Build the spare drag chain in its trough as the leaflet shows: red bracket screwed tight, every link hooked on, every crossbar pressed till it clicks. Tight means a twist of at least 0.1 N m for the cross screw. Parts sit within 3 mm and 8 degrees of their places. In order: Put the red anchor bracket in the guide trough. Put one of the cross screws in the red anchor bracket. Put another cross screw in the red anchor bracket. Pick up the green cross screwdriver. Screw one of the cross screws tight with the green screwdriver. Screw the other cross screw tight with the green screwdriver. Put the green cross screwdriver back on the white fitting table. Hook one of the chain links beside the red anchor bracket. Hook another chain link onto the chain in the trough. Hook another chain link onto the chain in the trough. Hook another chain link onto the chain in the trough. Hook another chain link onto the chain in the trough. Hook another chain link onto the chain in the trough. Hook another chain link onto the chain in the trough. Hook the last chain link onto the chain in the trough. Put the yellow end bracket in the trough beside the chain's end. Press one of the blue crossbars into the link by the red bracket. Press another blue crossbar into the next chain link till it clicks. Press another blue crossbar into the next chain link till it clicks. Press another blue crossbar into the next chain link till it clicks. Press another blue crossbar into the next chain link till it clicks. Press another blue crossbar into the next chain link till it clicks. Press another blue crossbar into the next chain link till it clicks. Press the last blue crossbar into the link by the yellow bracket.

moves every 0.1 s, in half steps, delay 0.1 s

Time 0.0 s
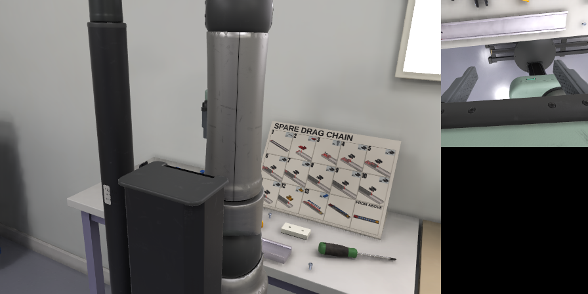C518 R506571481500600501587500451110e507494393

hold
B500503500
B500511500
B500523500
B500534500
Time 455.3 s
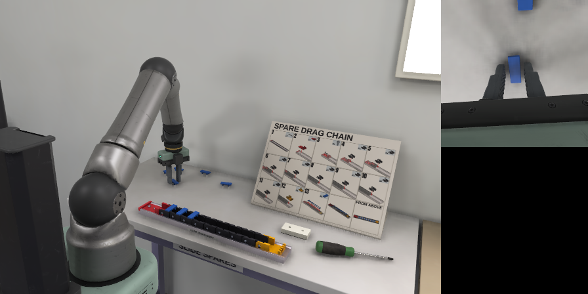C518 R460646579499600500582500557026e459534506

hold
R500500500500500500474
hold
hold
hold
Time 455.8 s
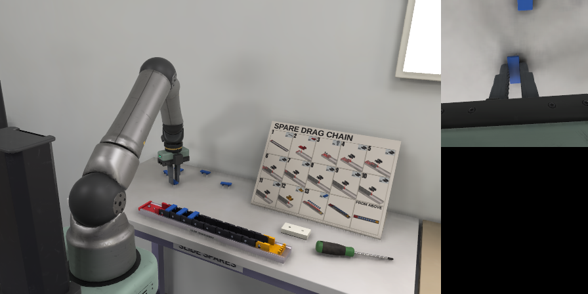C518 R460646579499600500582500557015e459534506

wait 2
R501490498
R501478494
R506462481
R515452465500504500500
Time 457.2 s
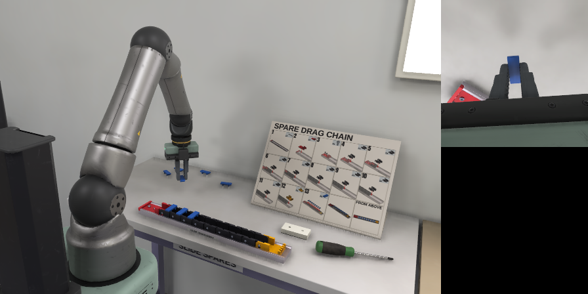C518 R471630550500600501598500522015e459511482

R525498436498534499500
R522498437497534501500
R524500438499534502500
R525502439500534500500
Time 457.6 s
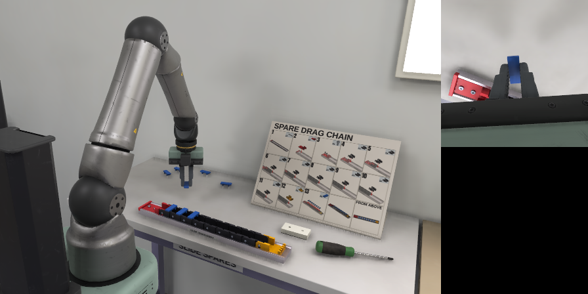C518 R477630534499600501600501492015e458507475

R525502439500532500500
R525502436500532500500
R529502432498534499500
R531502428498534499500
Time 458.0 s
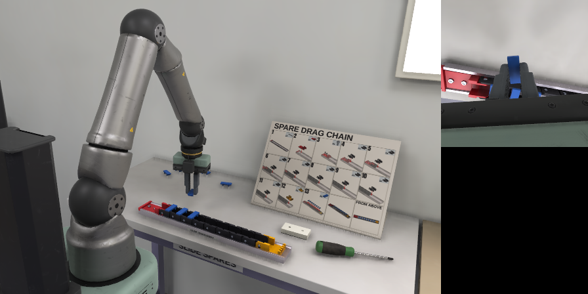C518 R482631522500600501595500470015e457503468

R534504423500530500500
R534504420500526500500
R531508425500516500500
R525514436
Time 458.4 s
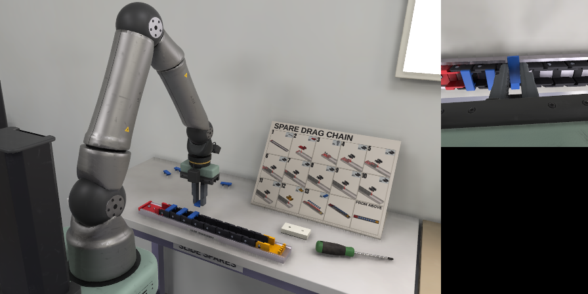C518 R489632505500600501587500450015e458501460

R515514460
R505512482
R501510494
R502506497500502500500
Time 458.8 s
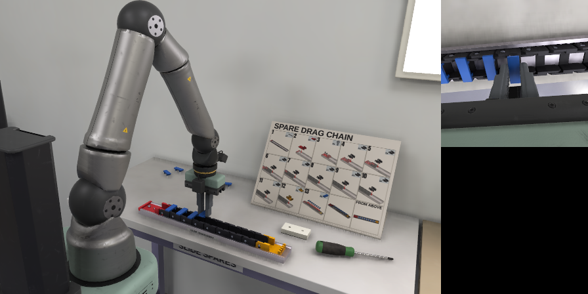C518 R492635497500600501586500450015e459501459

R504504497
hold
R500502500
hold
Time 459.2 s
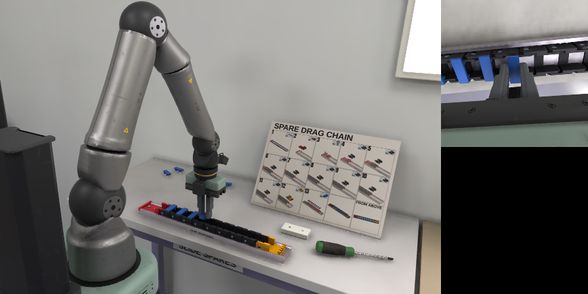C518 R492635497500600501586500449015e460501460

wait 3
R500502500
hold
hold
R500502500
R500504500
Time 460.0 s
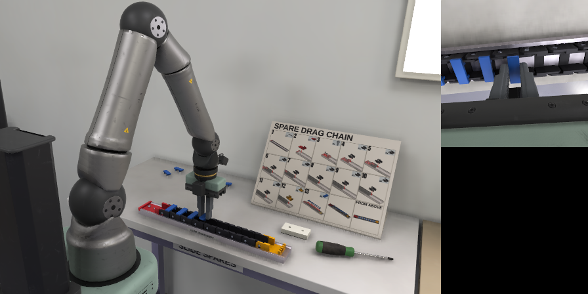C518 R492636497500600501586500449015e460501460

R500504500
R500504500
R500506500
R500506500
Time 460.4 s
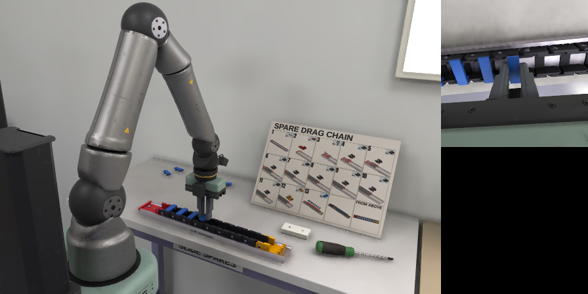C518 R492637497500600501586500449015e461502461

R500504500
R498506499
R498506499
R500506500
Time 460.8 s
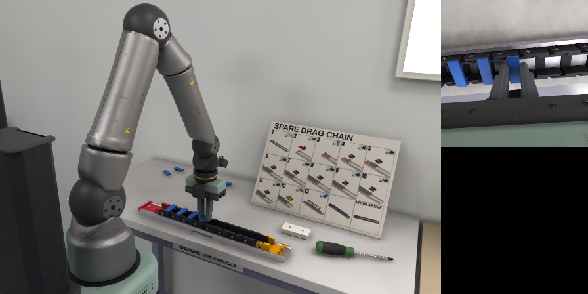C518 R492638497500600501586500449015e461502462

R500508500
R500510500
hold
R499512502
R499514502
R499516502
R499518502
hold
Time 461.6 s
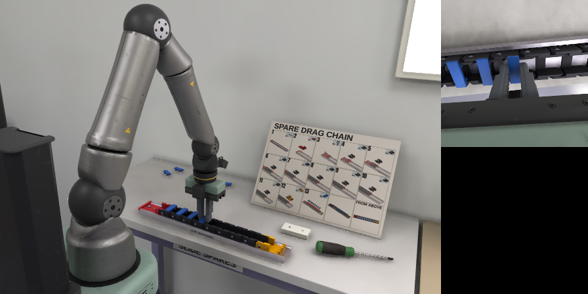C518 R492638497500600501586500449015e462502462

R502520501
R500522500
R502500501
hold
R500502500
hold
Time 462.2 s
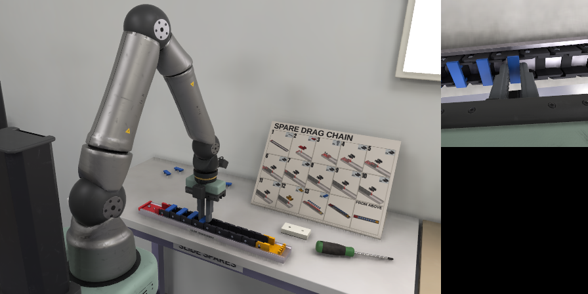C518 R492638497500600501586500449015e462502462

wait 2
R500502500500500500515
R500502500500500500511
R497502501
hold
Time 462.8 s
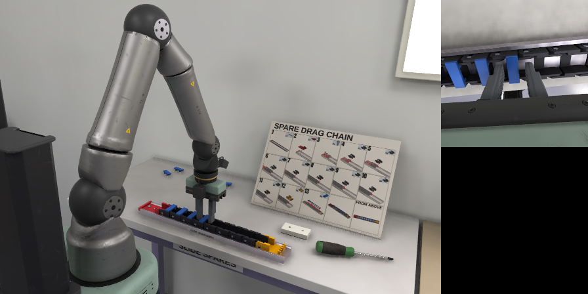C518 R492638497500600501586500449030e462502462

hold
hold
R500500500500500500506
hold
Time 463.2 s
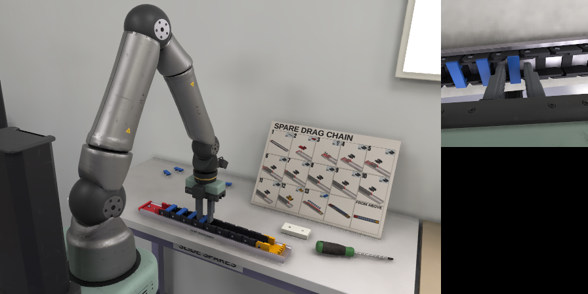C518 R492638497500600501586500449026e462502462

hold
R498488503
R497478510
R490470529
R482466547
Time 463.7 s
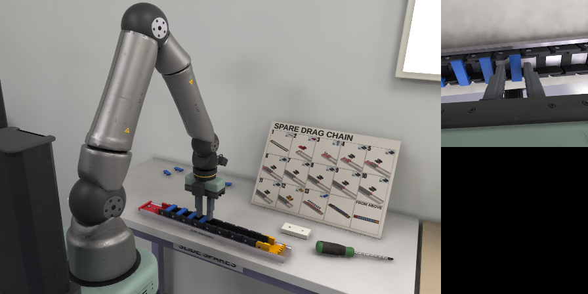C518 R492635498500600501586500449026e459501460

R472472567500498500500
R464480581500494500500
R463488587500486500500
R465490586500478500500
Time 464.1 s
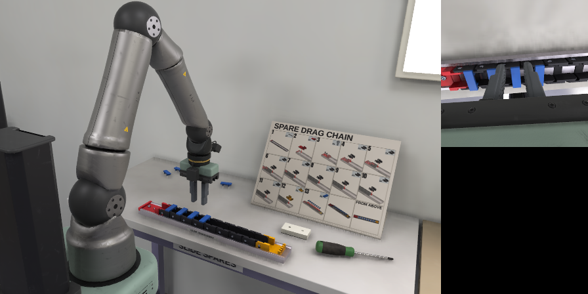C518 R485629514500600501588500452026e456502465

R466492584500474500500
R466492584500470500505
R466494582502466501500
R467500578502466501500
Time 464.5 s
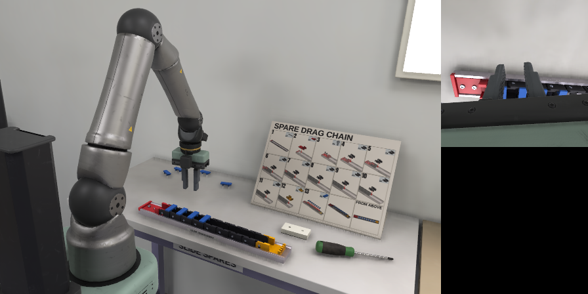C518 R477627535500600501597500475031e456506474

R468502576500466500500
R468504576500466500500
R469502575502466501500
R473500572502466501504
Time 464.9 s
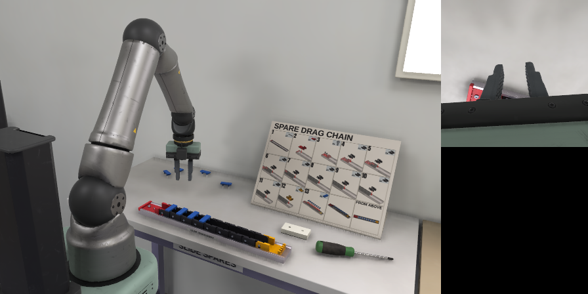C518 R470628550500600500600500498031e456512484

R475502573500466500500
R471504576500468500500
R469502579500468500500
R468500581503466499500
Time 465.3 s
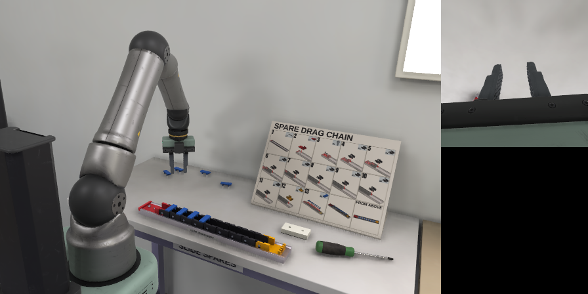C518 R464628569499600500596501526035e457520494

R466504582503468499500
R465510583500470500500
R464512585500472500500
R466514584500478500500
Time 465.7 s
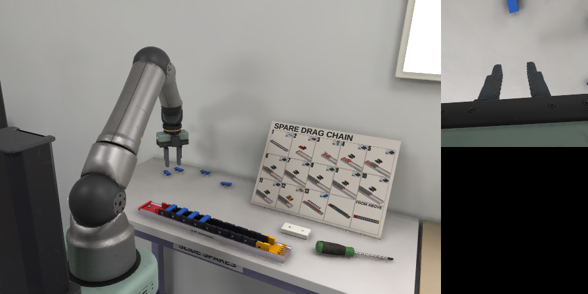C518 R456630588499600500588501548035e455532506

R469516575502488501500
R478520559
R488516534
R493510517501498498500
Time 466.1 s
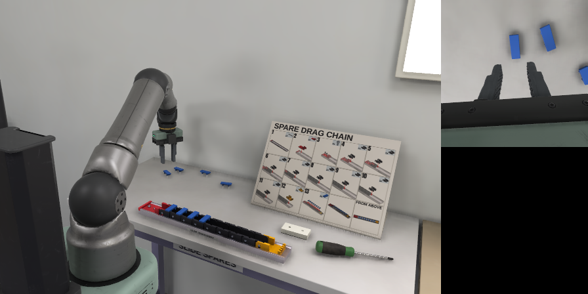C518 R451633600499600500585501553035e452545515

R496506507
R498506503
R501504503
hold
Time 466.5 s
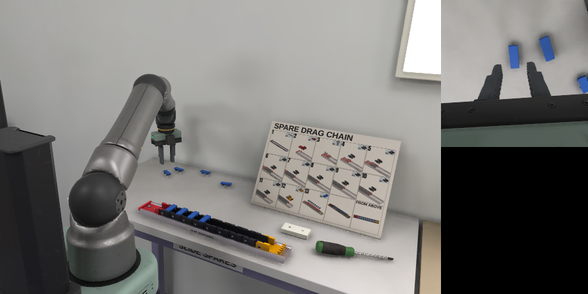C518 R450635601500600500584500554035e452547516

R499500502
hold
hold
hold
R498506499500500500496
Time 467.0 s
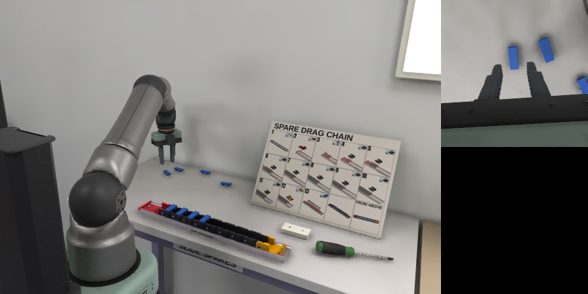C518 R450635602500600500584500554034e451547516

R497514501500502500491
R497524501
R497532501
R498534499
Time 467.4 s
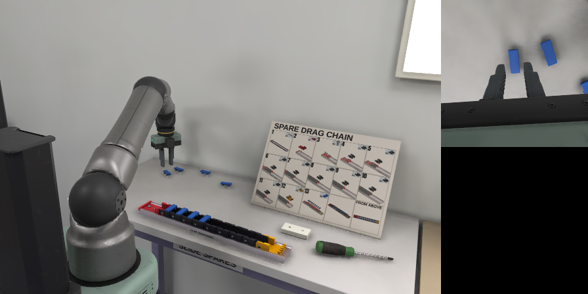C518 R450640602500600500585500553026e451549517

R500532500
R501526498
R500516500
R500508500
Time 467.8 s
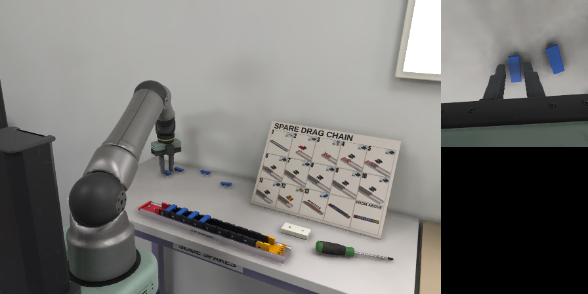C518 R450645602500600500585500553026e451552518

hold
R500502500
R500502500
hold
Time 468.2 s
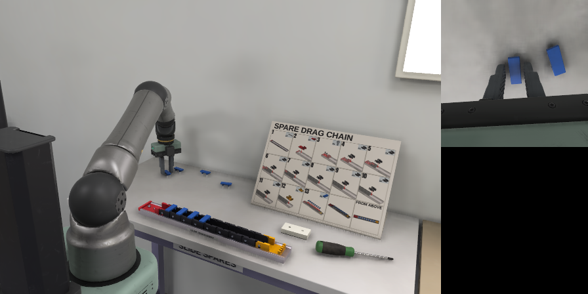C518 R450646602500600500585500553026e451552518

hold
hold
R500500500500500500474
hold
hold
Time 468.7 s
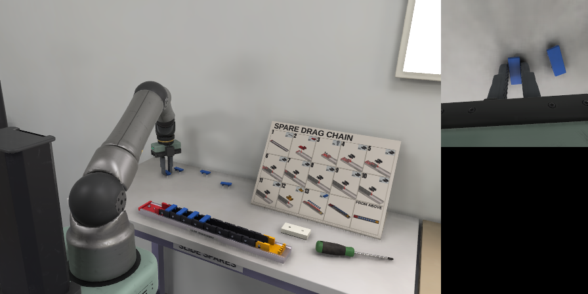C518 R450646602500600500585500553016e451552518

hold
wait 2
R499490497
R501478494
R508466477
